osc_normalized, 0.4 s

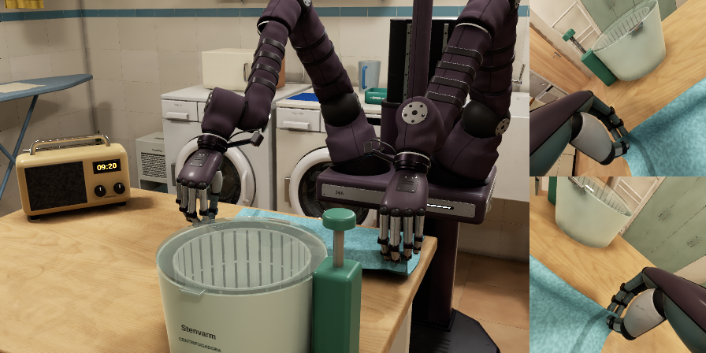R 653 -279 59, 0 0 -100, 100 3 0, 1, tips 15 32 141, 22 48 142, 4 48 142, -12 43 136, -27 45 121. L 642 107 60, 0 0 -100, -100 -3 0, 2, tips 15 -31 140, 21 -48 141, 4 -49 141, -12 -42 136, -28 -45 121. Camera 1571 318 508, -85 -43 -31, -44 90 -2

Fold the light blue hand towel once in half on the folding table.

[-0.355, -0.029, 0.153, 0.000, 0.000, 0.000, 1.00, 0.000, 0.000, 0.000, 0.000, 0.000, 0.000, 0.000, 0.000, 0.000, 0.000, 0.000, 0.000, 0.000, 0.000, 0.000, -0.360, -0.006, 0.150, 0.000, 0.000, 0.000, 1.00, 0.000, 0.000, 0.000, 0.000, 0.000, 0.000, 0.000, 0.000, 0.000, 0.000, 0.000, 0.000, 0.000, 0.000, 0.000]
